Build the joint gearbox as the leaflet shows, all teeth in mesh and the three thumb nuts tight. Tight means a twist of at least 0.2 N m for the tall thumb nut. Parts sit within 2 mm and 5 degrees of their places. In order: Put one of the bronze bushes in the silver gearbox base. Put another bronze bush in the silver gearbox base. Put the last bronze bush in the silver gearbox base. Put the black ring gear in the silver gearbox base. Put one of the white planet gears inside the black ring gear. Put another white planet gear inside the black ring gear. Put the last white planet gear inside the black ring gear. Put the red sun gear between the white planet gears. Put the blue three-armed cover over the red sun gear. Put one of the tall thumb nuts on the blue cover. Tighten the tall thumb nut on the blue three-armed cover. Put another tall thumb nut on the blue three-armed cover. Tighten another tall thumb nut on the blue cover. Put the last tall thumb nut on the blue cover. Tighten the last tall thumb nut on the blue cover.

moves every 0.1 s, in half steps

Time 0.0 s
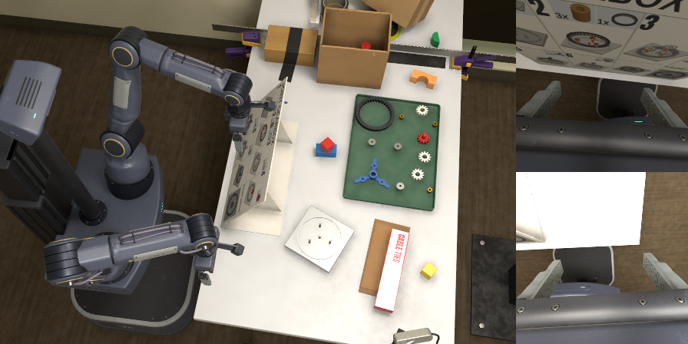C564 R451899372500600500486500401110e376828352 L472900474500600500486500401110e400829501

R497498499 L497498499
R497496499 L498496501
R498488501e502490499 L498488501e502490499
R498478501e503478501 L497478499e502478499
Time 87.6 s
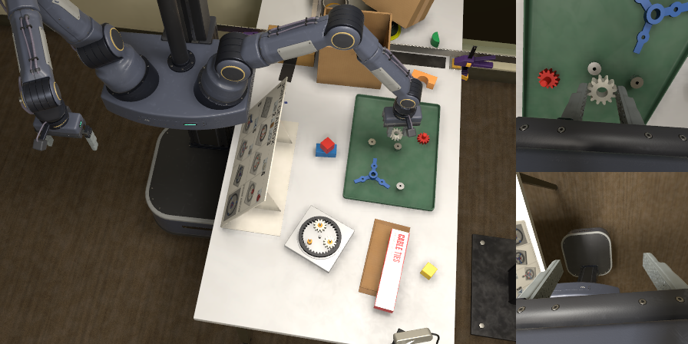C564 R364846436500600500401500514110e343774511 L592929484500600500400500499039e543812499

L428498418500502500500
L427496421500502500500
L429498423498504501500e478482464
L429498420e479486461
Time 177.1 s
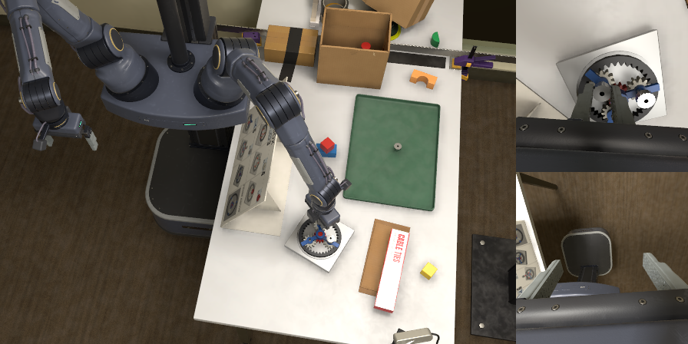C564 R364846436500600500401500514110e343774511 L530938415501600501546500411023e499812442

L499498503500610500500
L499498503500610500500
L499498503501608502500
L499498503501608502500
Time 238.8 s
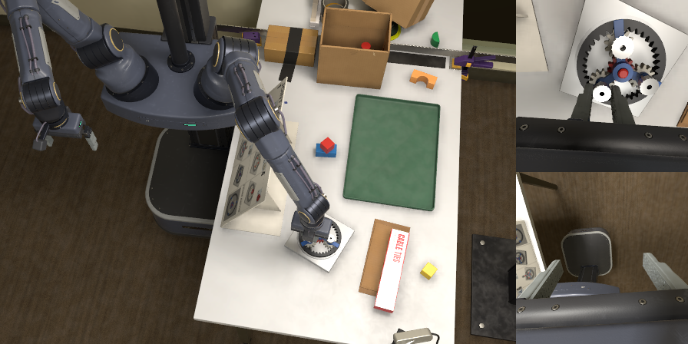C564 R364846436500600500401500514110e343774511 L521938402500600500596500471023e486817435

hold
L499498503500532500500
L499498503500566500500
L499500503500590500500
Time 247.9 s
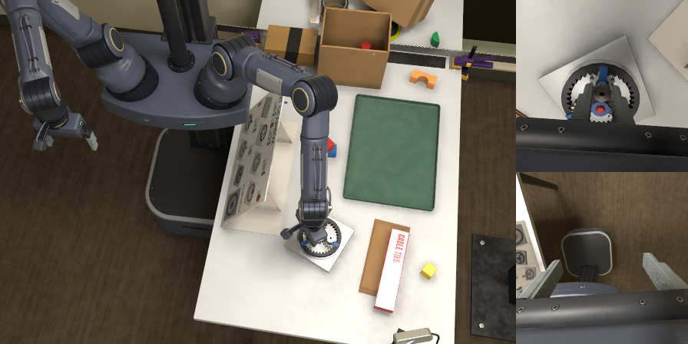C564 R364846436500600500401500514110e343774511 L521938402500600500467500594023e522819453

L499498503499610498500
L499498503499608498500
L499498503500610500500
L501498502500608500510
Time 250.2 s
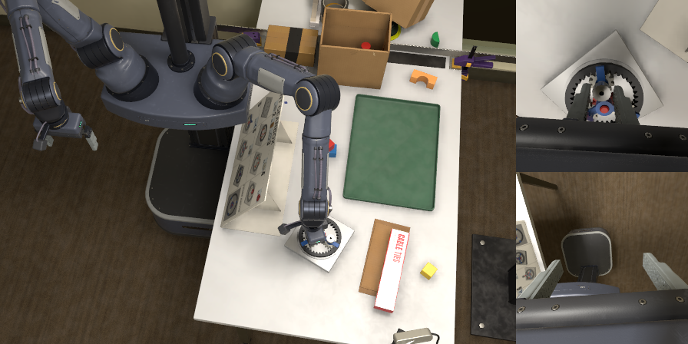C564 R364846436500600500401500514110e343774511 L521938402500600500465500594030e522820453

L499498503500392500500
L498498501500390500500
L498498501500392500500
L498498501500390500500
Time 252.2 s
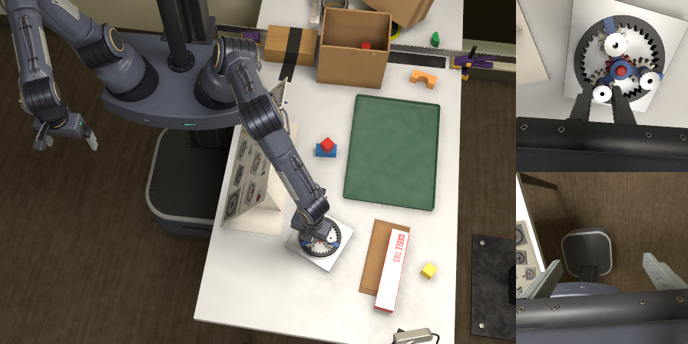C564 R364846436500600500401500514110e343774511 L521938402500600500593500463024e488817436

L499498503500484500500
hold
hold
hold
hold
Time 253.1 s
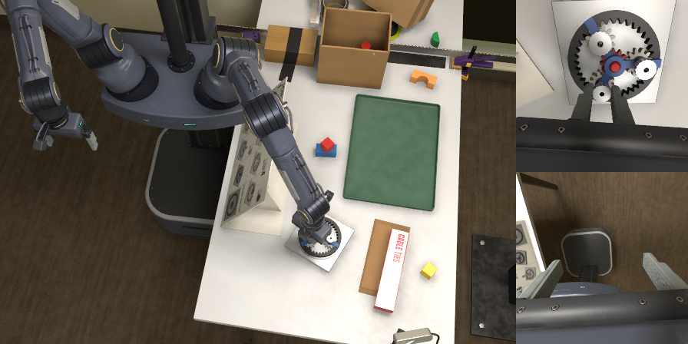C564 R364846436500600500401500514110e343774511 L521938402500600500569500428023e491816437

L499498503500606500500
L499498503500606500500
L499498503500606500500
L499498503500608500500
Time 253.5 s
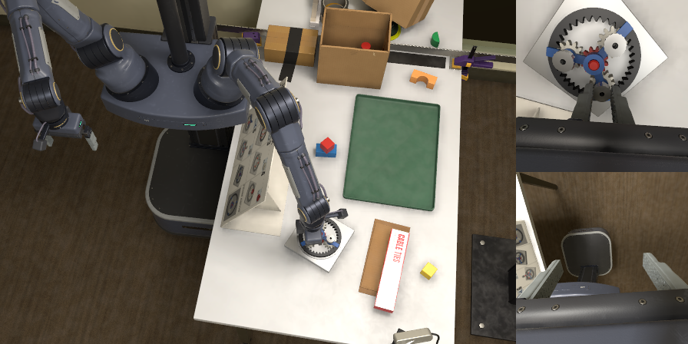C564 R364846436500600500401500514110e343774511 L521938402500600500497500400023e498815440

L499498503500608500500
L499498503500606500500
L499498503500606500500
L499498503500606500500e538504518
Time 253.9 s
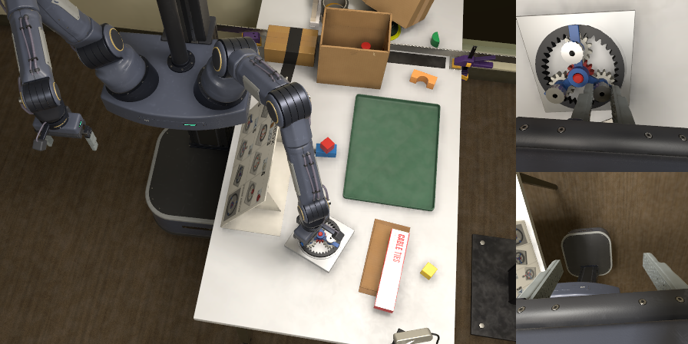C564 R364846436500600500401500514110e343774511 L521938402500600500427500432023e505815444

L499498503500608500500
L499498503500606500500
L499498503500604500500
L499498503500606500500
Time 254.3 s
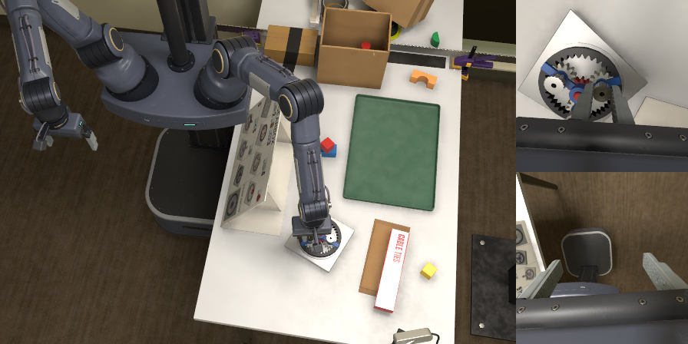C564 R364846436500600500401500514110e343774511 L521938402500600500400500504023e513816447

L501498504500606500500
L501498504499608498500
L501498504499606498500
L501498504502602499500
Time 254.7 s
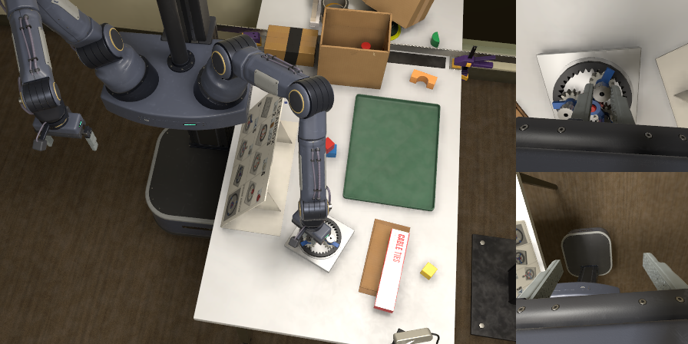C564 R364846436500600500401500514110e343774511 L521938402500600499434500575023e519818451

L499498503502590499500
L499498503500574500500
L501498502499568498500
L501498502499566498500
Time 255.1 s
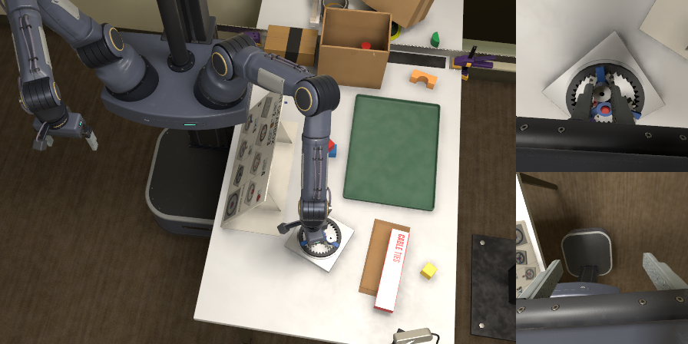C564 R364846436500600500401500514110e343774511 L521938402500600500484500599023e523820453

L501498502500566500500
L501498502500564500500
L501498502499566498500
L501498502499564498500
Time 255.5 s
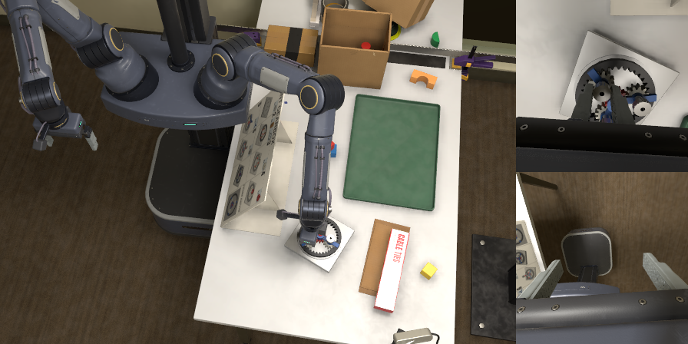C564 R364846436500600500401500514110e343774511 L521938402500600500532500595023e526822455

L501498502500564500500
L499498503500562500500e518516512
L499498503500548500500
L499498503500532500500
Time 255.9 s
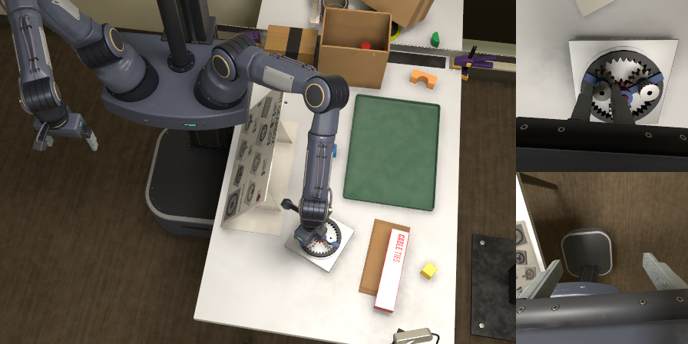C564 R364846436500600500401500514110e343774511 L521938402500600500565500576023e529824457

L499498503500498500500
hold
hold
hold
hold
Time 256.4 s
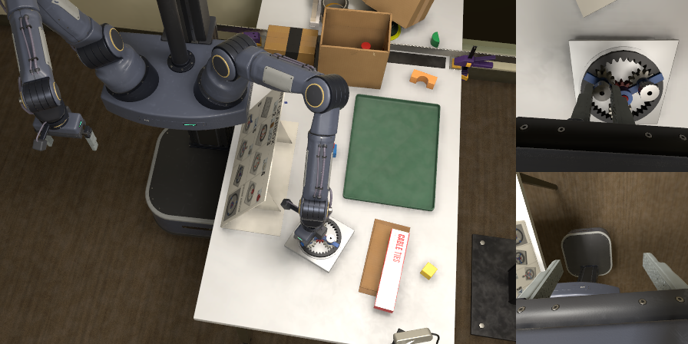C564 R364846436500600500401500514110e343774511 L521938402500600500563500578023e529824457

L499498503500514500500
L499498503500532500500
L499498503500540500500
L499498503499542498500
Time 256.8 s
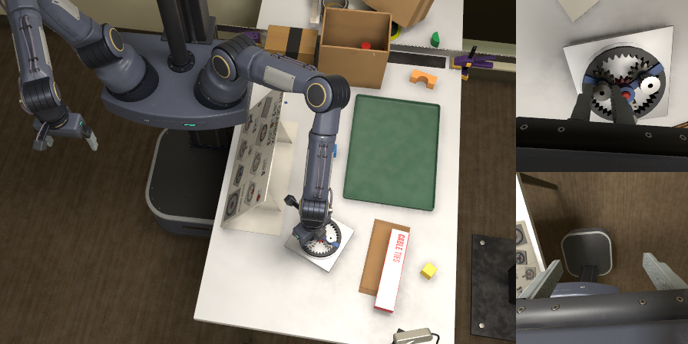C564 R364846436500600500401500514110e343774511 L521938402500600500578500562024e530825458

L499498503499544498500
L499498503500540500500
L499498503500524500500
L501498502500510500500
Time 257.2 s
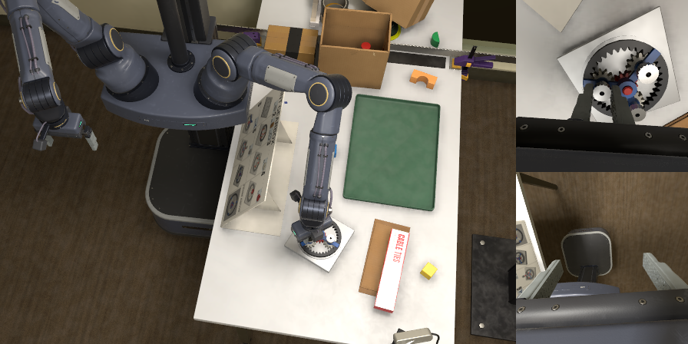C564 R364846436500600500401500514110e343774511 L521938402500600499590500543023e531826459

hold
hold
L499498503500500500510
hold
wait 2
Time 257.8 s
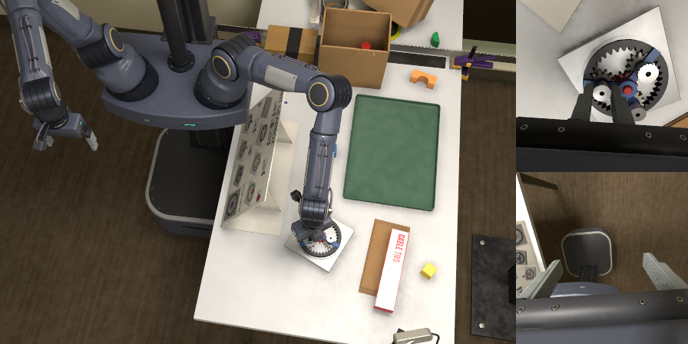C564 R364846436500600500401500514110e343774511 L521939402500600500590500543029e531826459

L498498501
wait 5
L498498501
hold
hold
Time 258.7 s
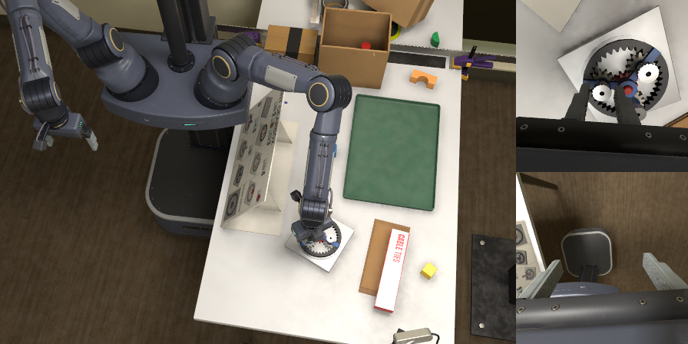C564 R364846436500600500401500514110e343774511 L521939402500600500590500543033e531826459

L498482501499500498527
L498462501
L498438501500500500500
L499422503
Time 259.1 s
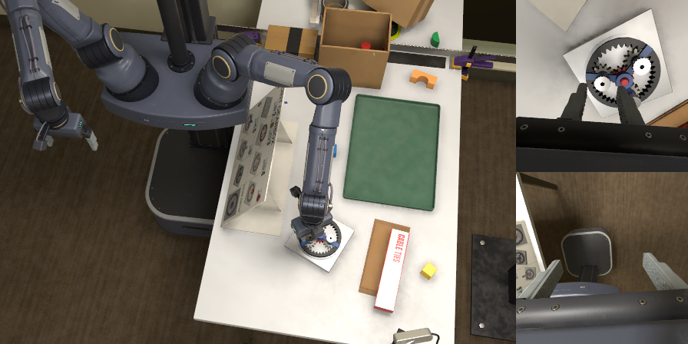C564 R364846436500600500401500514110e343774511 L521929402500600499590500543047e531821461

L499422503
L498434501
L498454501
L498470501
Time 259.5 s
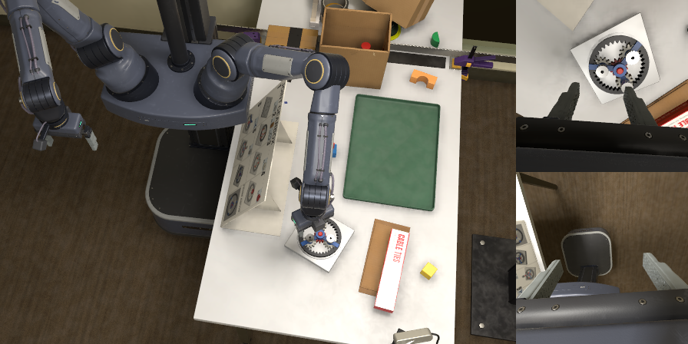C564 R364846436500600500401500514110e343774511 L521917402500600499590500543060e529813465

L498486501
L498494501
hold
hold
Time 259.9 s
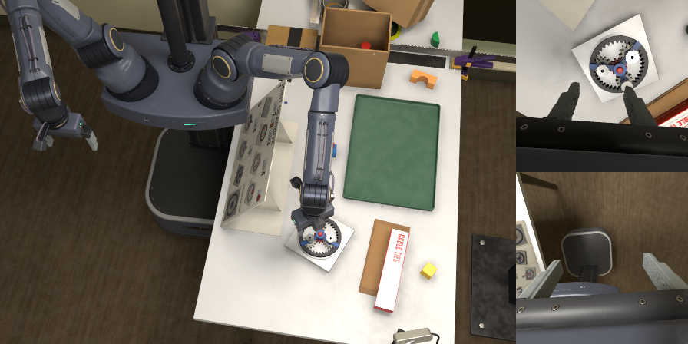C564 R364846436500600500401500514110e343774511 L521916402500600500590500543060e529812466

hold
hold
hold
hold
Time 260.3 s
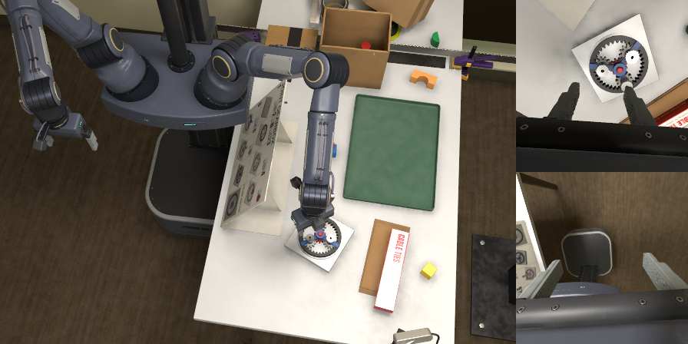C564 R364846436500600500401500514110e343774511 L521916402500600500590500543060e529812466

done
